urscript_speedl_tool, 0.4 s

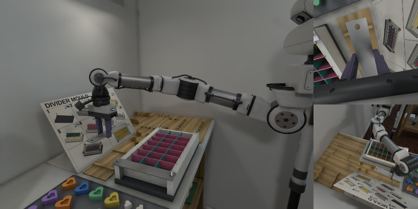R -216 271 637, 0 100 0, -88 0 48, 35. Base. Camera 397, -1 24 97, 100 3 0

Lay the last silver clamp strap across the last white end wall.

speedl(in_tool([-0.096, -0.053, -0.001, 0.01, -0.01, 0.51]), a=5)
rq_move(255)
set_base([0.000, 0.000, 0.000])
